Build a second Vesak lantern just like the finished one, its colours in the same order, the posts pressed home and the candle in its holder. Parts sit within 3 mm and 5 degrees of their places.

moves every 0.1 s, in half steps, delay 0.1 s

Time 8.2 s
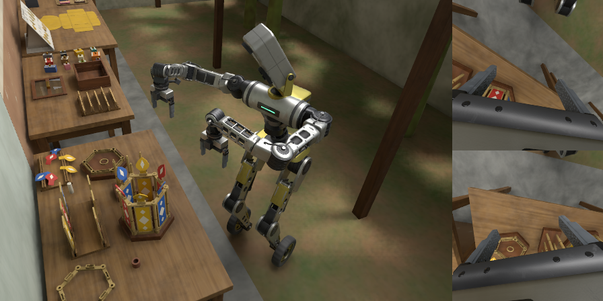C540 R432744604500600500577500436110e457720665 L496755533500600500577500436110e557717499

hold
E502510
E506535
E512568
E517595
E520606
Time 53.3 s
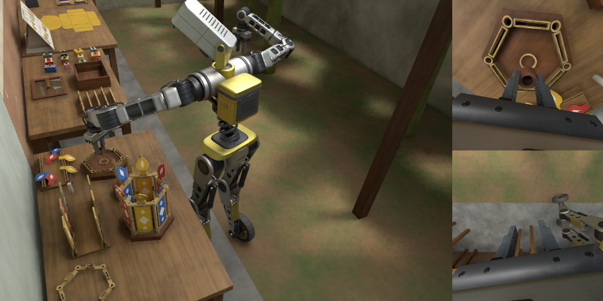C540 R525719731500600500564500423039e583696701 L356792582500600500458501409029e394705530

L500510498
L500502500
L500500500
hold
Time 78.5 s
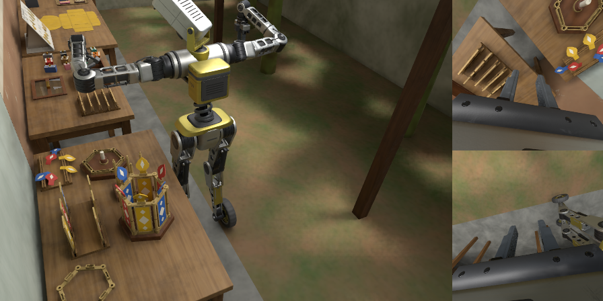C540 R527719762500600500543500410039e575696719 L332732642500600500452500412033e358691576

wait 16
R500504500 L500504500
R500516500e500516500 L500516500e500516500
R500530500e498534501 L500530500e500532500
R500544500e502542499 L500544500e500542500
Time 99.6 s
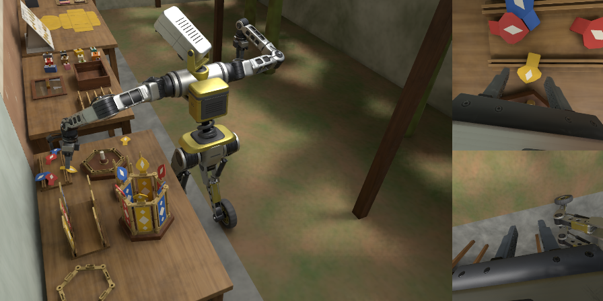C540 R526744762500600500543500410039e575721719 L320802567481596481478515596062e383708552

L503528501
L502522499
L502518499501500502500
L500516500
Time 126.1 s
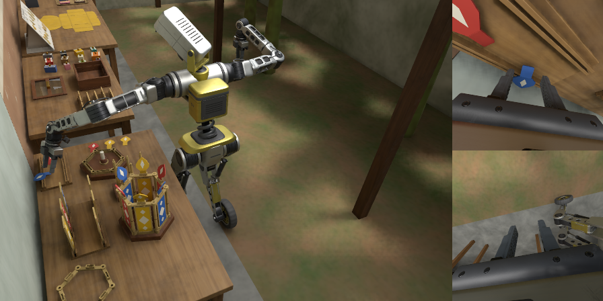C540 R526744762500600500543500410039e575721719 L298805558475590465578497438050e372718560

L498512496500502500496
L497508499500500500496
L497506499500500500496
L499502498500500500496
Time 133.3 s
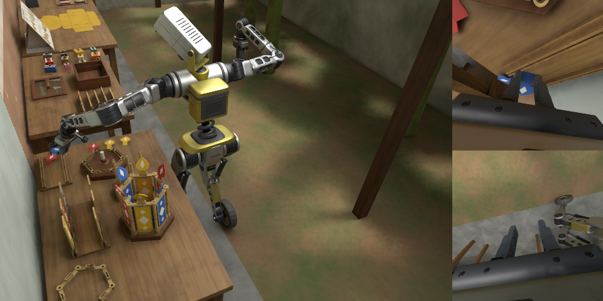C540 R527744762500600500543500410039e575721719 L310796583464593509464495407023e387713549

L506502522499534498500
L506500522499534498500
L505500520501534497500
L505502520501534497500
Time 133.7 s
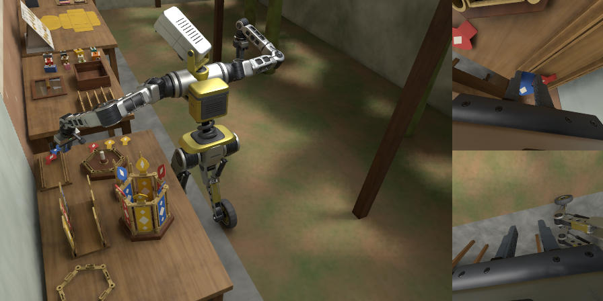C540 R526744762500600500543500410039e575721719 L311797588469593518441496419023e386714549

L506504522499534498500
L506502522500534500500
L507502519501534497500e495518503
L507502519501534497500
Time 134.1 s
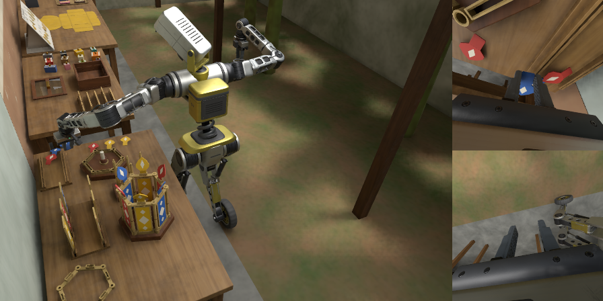C540 R526744762500600500543500410039e575721719 L312797592475594525423497436023e385716550

L505500520499534498500
L507502519499536498500
L507502519499534498500
L506504517499534498500
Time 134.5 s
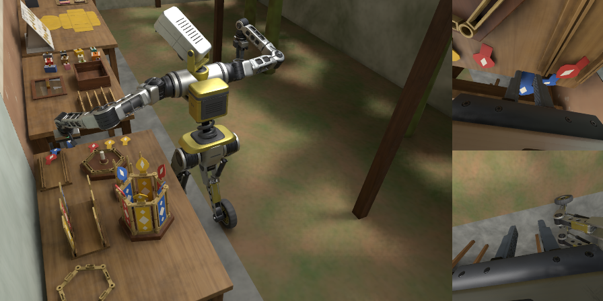C540 R526744762500600500543500410039e575721719 L313797596484594530409498458023e383719551

L505510515499530498500
L504518514502524499500
L503530507500514500500
L502540504500508500500
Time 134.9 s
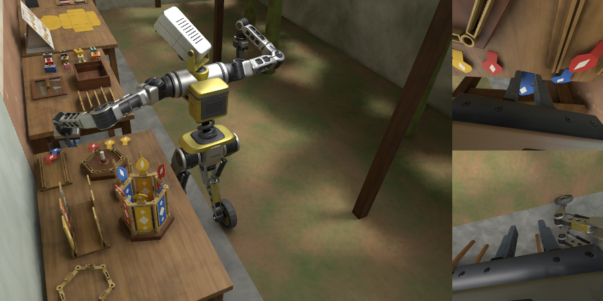C540 R526744762500600500543500410039e575721719 L314799600492594533402499479023e379721553

L501546502
L500544500
L499536498
L500526500
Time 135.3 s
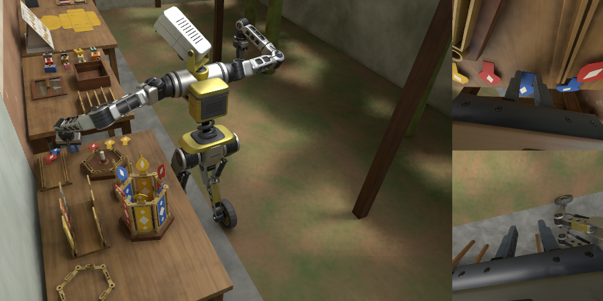C540 R526744762500600500543500410039e575721719 L315809600494594533402499483023e376723556

L500520500
L500514500
L500508500
L500506500
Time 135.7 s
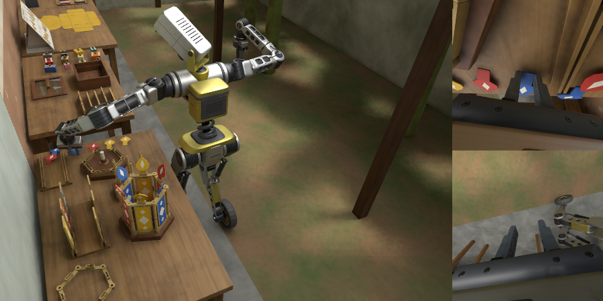C540 R526744762500600500543500410039e575721719 L315813600493594533402499482023e374724557

hold
hold
hold
L500500500500500500515
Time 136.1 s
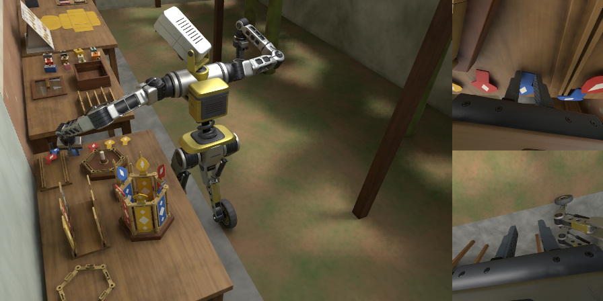C540 R526744762500600500543500410039e575721719 L315814600493594533402499482023e374724558

L500500500500500500513
hold
hold
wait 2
L500494500
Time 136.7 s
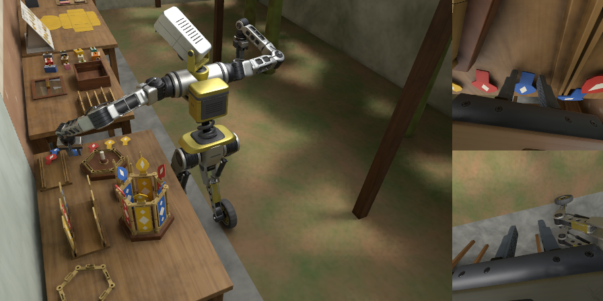C540 R526744762500600500543500410039e575721719 L315814600493594533402499482036e374724558

L500488500
L500476500
L503464501497500499503
L504444498493498499500
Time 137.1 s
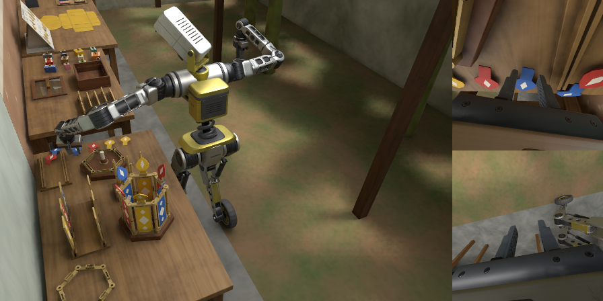C540 R526744762500600500543500410039e575721719 L314810600493594533402499482036e375723557

L504428498489496496496e516480486
L504414500485496496500
L505408502482496495500
L507404501482494495496
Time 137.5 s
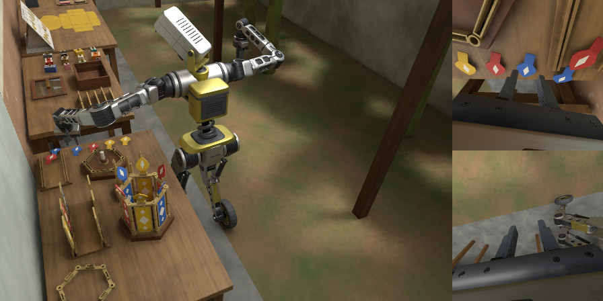C540 R526744762500600500543500410039e575721719 L315794600494597524402499480035e378719554

L505402502482494495500e498486501
Re500500500 L505400502480494494500
L505402502480494494496
L507412501482496495500
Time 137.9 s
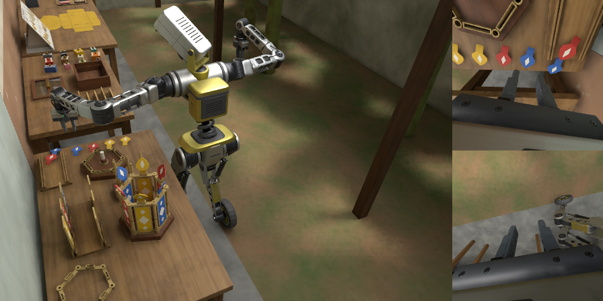C540 R526744762500600500543500410039e575720719 L317773600497599510403500475027e378715554

L505422502485496496500
L504448500489496496500
L503470501494498496500
L501486502
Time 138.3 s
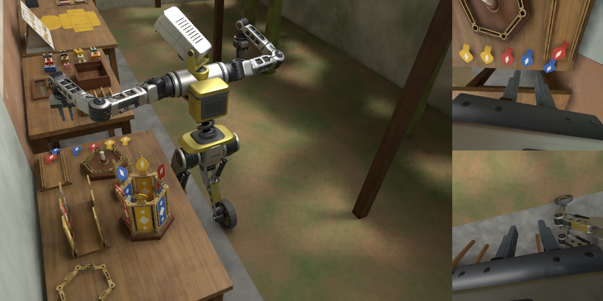C540 R526744762500600500543500410039e575721719 L318759600499600501404499472027e375714557

hold
hold
hold
R500496500e500496500 L500498500e502494499
R500486500e500484500 L500486500e502482499
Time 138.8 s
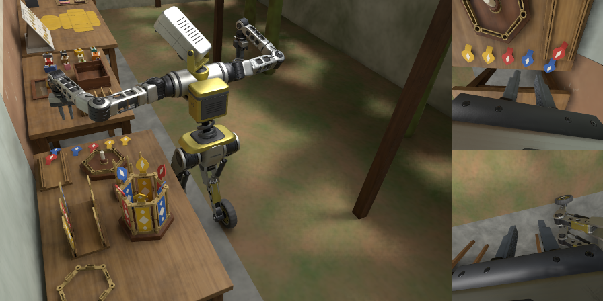C540 R526744762500600500543500410039e575721719 L318757600500600500404500473027e374713557

R500470500e500470500 L500468500e500472500
R500454500e500456500 L500454500e498464501
R500450500e500450500 L500452500e500458500
R500454500e502452499 L500454500e500456500
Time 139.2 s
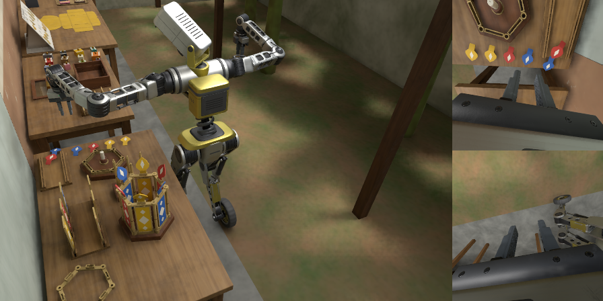C540 R526736762500600500543500410039e575715719 L318750600500600500404500473027e374708557

R500458500e500458500 L500458500e500458500
R500464500e500462500 L500464500e500462500
R500466500e500466500 L500466500e500466500
R500466500e500466500 L500466500e500468500
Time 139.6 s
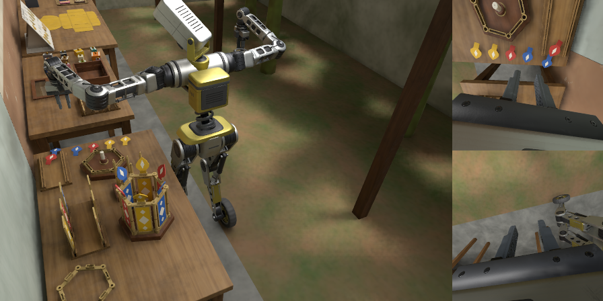C540 R526728762500600500543500410039e575706719 L318741600500600500404500473027e374699557

R500468500e500466500 L500468500e500468500
R500470500e500470500 L500470500e499466498
R500470500e500470500 L500470500e501464497
R500478500e502476499 L500478500e501464497
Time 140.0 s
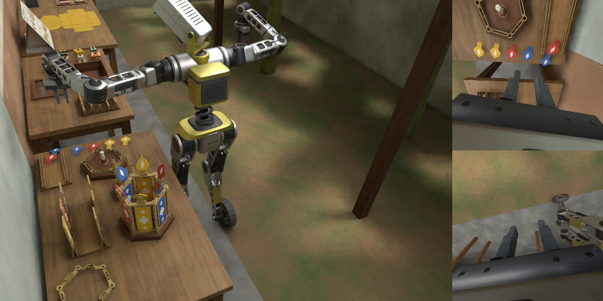C540 R526721762500600500543500410039e575699719 L318734600500600500404500473027e374692557

hold
R500500500
hold
hold
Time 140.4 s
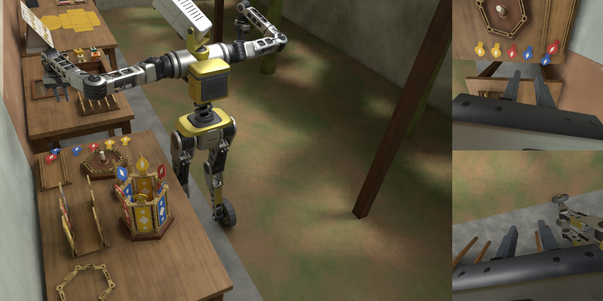C540 R526719762500600500543500410039e575696719 L318733600500600500404500473027e375688557

hold
B497500500
B487500500
B472500500
B457500500
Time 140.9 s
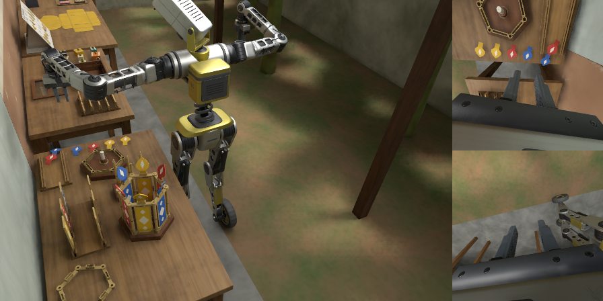C540 R527719761500600500543500410039e576696717 L318733599500600500404500473027e376688556

B447500500
B446500500
B451500501
B463500501
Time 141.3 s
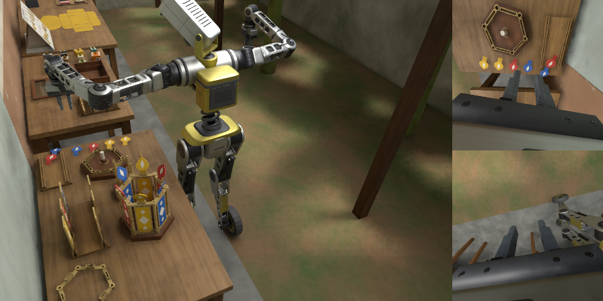C540 R538719742500600500543500410039e586696700 L329732581500600500404500473027e386688538

B480500500
B491500502
B487500509
B473499519
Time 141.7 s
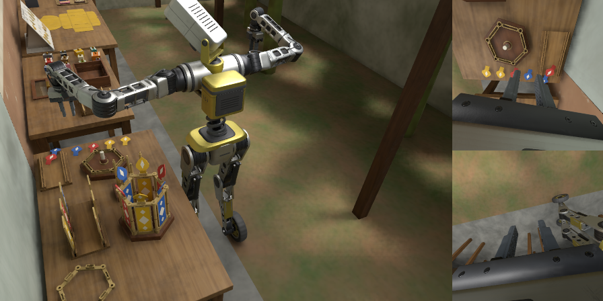C540 R543719733500600500544500410039e592696690 L335732571500600500404500472027e392688528

B457499529
Re502492499 L505498491 B446498535
R499498498 L502500495 B441498538
B441498538
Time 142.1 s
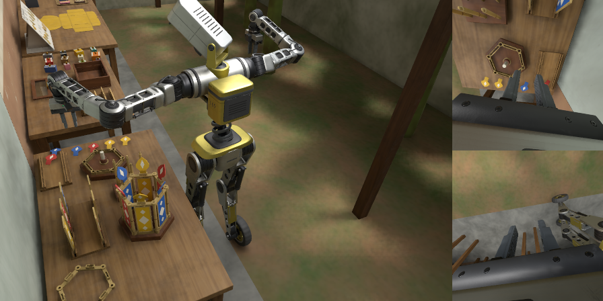C540 R542719723500600500550500414039e594696685 L346733546500600500406500465027e407688508

B445499536
B455499530
B468499522
L498500507 B484499511
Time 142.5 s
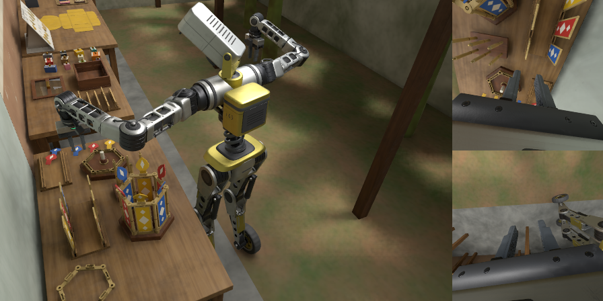C540 R542718708500600500559500419039e598695675 L367733511500600501410500455027e430687479

R499504504e498506500 L496500507 B496500505
B501500506
B501500512
B500500519
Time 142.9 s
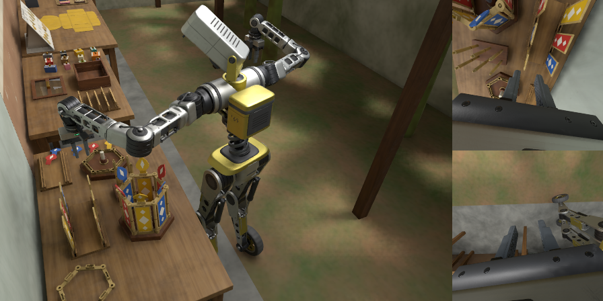C540 R541719706500600500561500421039e598696674 L371733505500600500412500453027e435688474

R502498500 B500500526
R498500500e502490500 B500500532
L502500500 B500500538
L502500498 B499500544
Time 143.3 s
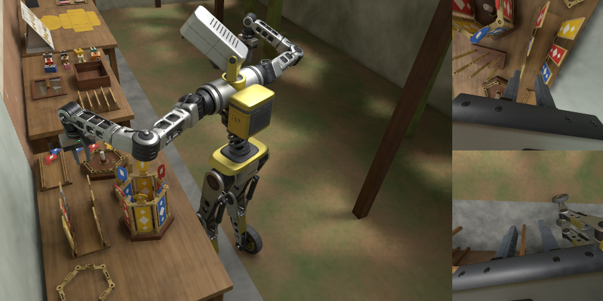C540 R531719708500600500567500426039e590695680 L376733494500600500415500447027e442688469

B499500550
B500500555
R498500500 L500500500 B500500559
B500500564
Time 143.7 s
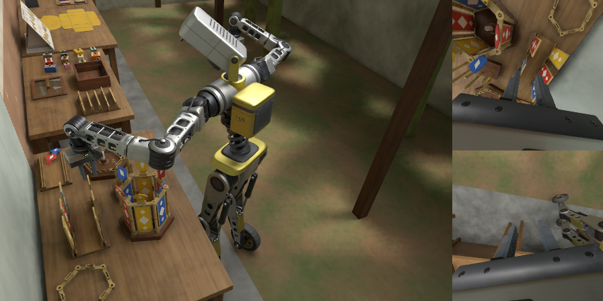C540 R511719707500600500577500436039e573695689 L388733474500600500424500435027e458687458

B500500568
L502500498 B500500572
B500500576
B500500579
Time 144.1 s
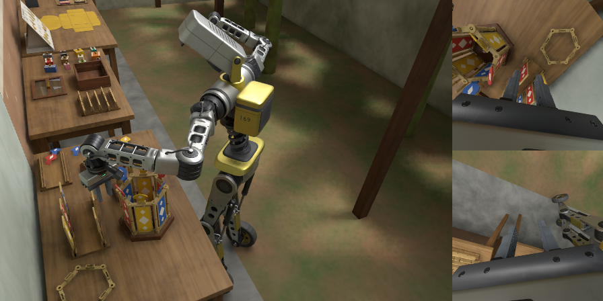C540 R483719703500600500588500452039e548695697 L410733450500600500438500421027e481687448

B500500582
R498500499 B500500584
B500500585
B500500586
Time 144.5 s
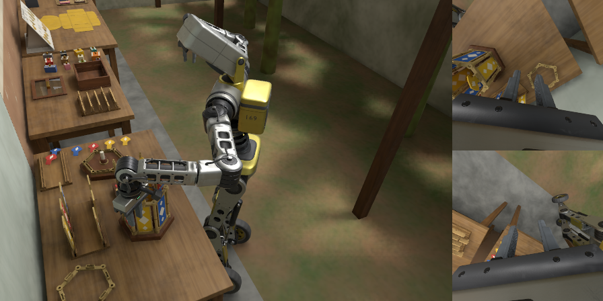C540 R452719690500600500597500475039e516695700 L442733427500600500459500409027e511687443

B500500587
B500500587
B500500587
B500500586
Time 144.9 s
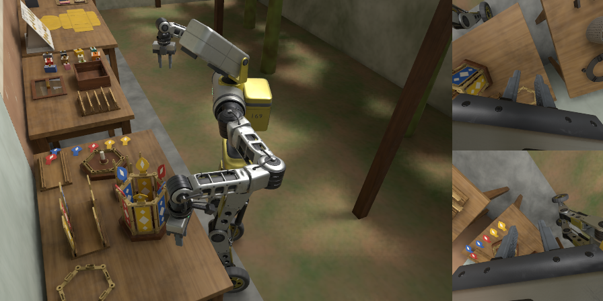C540 R423719669500600500600500500039e483695695 L480733411500600500483500401027e544687445

B500500585
B500500583
B500500581
B500500578
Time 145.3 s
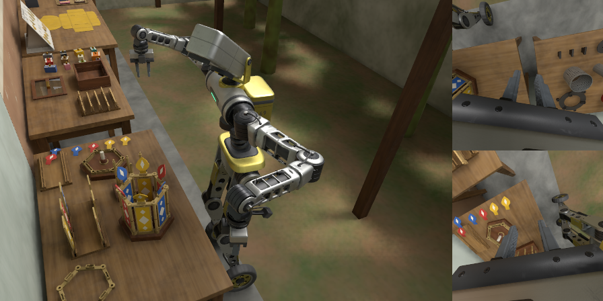C540 R401719642500600500597500525039e452695682 L521733407500600500509500400027e574687455

B500500575
B500500572
R501500502 B500500568
B500500563
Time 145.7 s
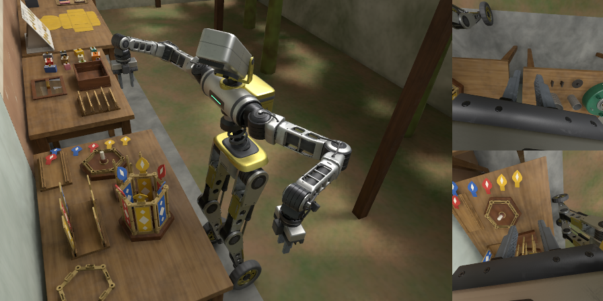C540 R388719613500600500589500546039e429695664 L557733411500600500531500405027e598687470

B500500558
B500500553
L498500499 B500500548
B500500543
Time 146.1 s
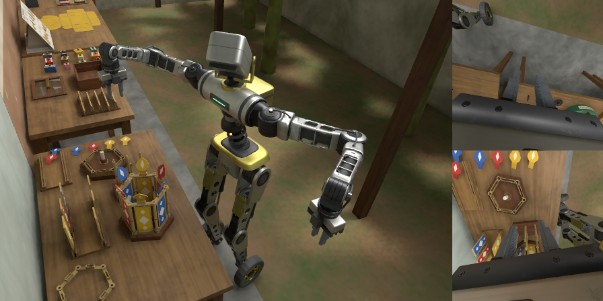C540 R382719590500600500579500561039e414695647 L584733420500600500547500412027e614687485

B500500537
R500500502 B500500530
B500500524
L498500500 B500500518
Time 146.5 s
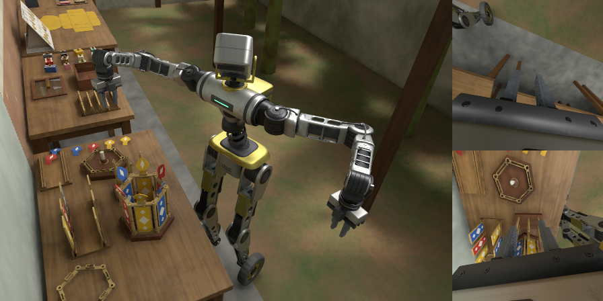C540 R381719574500600500572500570039e406695634 L600733428500600500556500417027e623687496

R498500502e500510498 L498500498 B500500512
hold
hold
hold
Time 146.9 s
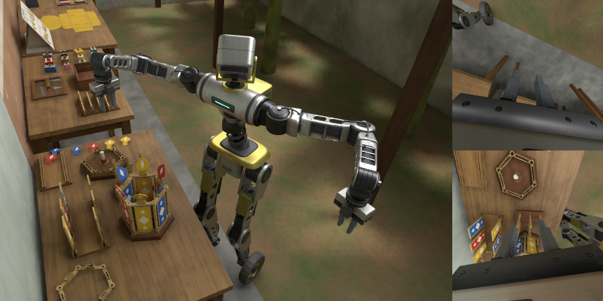C540 R380719569500600500569500572039e403696630 L605733431500600500560500420027e625688499

hold
E499500
E488500
E465501
E433501
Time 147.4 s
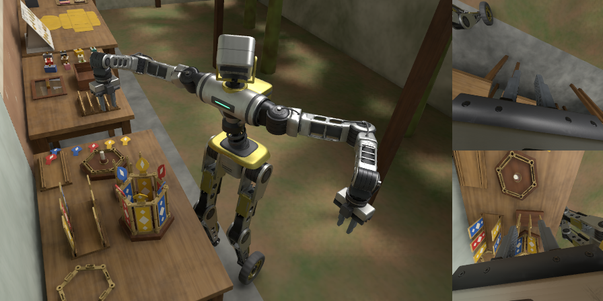C540 R380719569500600500569500572039e403696630 L605733431500600500559500420027e625688499

E401502
E374503
E354503
E343503
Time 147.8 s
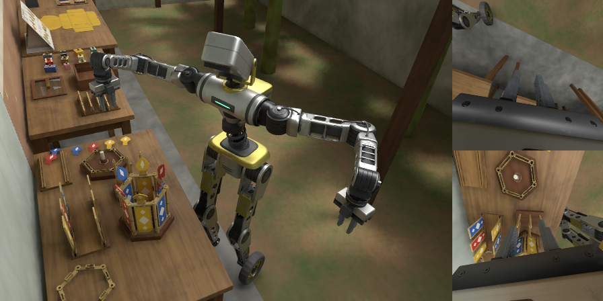C540 R380719569500600500569500572039e403696630 L605733431500600500559500420027e625688499

E341503
E349503
E365503
E390502
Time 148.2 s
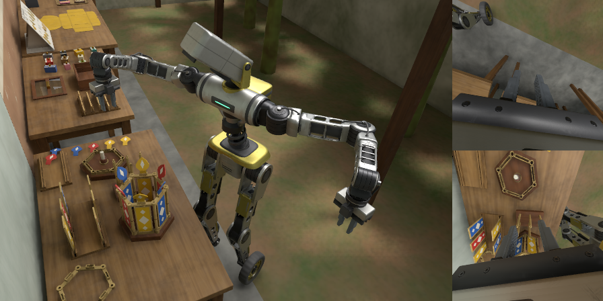C540 R380719569500600500569500572039e403696630 L605733431500600500559500420027e625688499

E422502
hold
hold
hold
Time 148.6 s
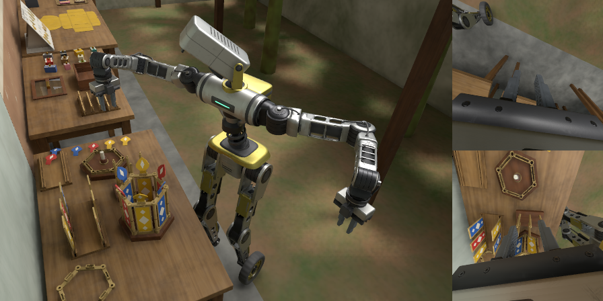C540 R380719569500600500569500572039e403696630 L605733431500600500559500420027e625688499

hold
hold
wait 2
R500506494500502500500
R503512486500506500497
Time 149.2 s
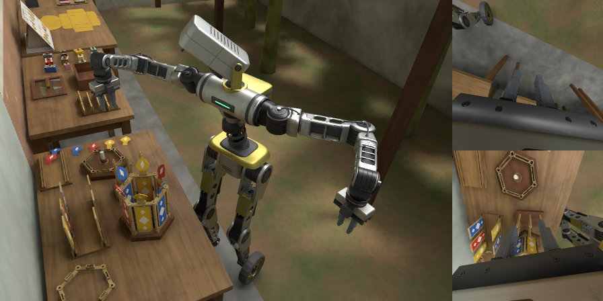C540 R380719569500600500569500572039e403696630 L605733431500600500559500420027e625688499

R505524470500512500507
R506536458500516500500
R507548446500520500500e486522465
R509554438500522500495
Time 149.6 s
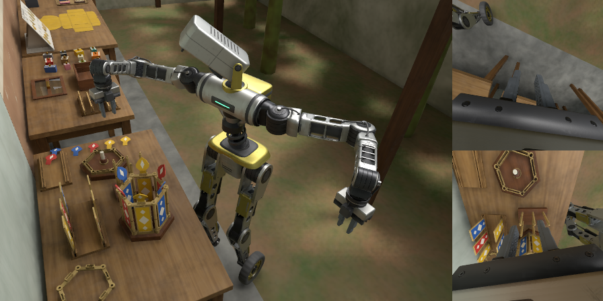C540 R382725562500600500576500565036e402699626 L605733431500600500559500420027e625688499

R511556434500524500500e484526455
R511556434500524500496
R509554438500522500500
R509556446498520500500
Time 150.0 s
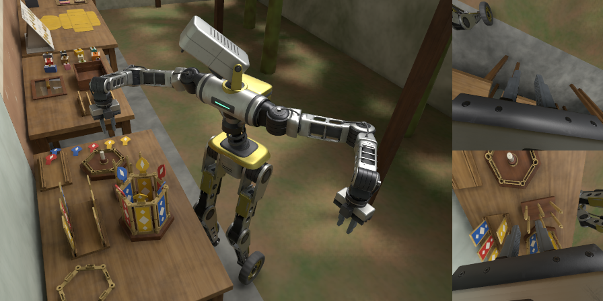C540 R384737549500600500586500551029e398705616 L605733431500600500559500420027e625689499

R508560460498516500500
R505562474500510502500
R503566486e504514498
R500566494500502500500
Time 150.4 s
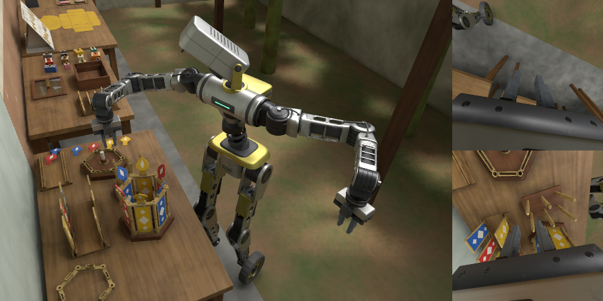C540 R385750541500600501590500543029e398711610 L605733431500600500559500420027e625689499

R498560500
R500552500
R500536500
R500522500
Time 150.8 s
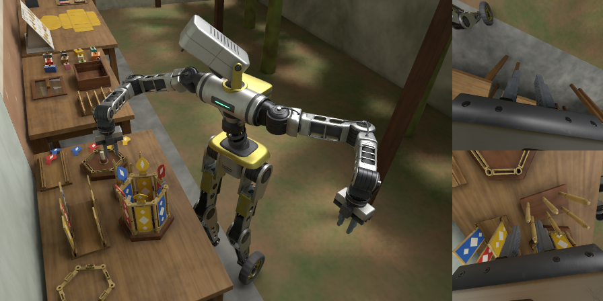C540 R385762541500600500591500542029e399714611 L605733431500600500559500420027e625688499

hold
R500502500
R500500500
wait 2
R500504500
R500510500
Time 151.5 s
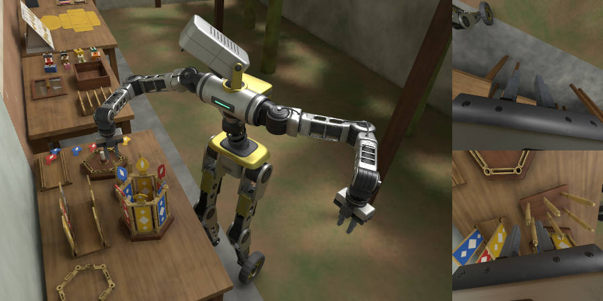C540 R385764541500600500591500542029e399714611 L605733431500600500559500420027e625688499

R502520500
R502528500
R500534500
R500538500
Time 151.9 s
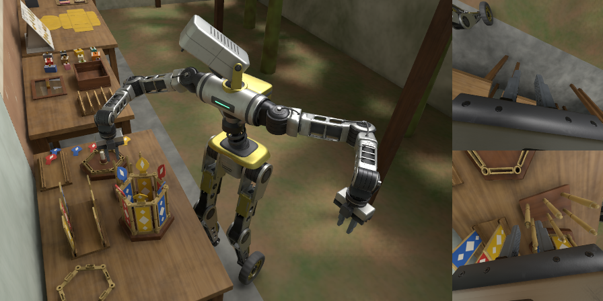C540 R385768541500600500591500542029e400716611 L605733431500600500559500420027e625688499

R500540500
R500538500
R500534500
R502530500
